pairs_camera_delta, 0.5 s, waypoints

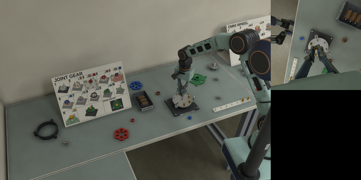R 273 14 1589, 3 74 68, -83 -36 43, 11. Base. Camera 1224, -2 -74 -67

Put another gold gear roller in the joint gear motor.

position x=-17 y=+27 z=+22 rotation rx=-0.1 ry=-0.5 rz=+0.2 grip=-11
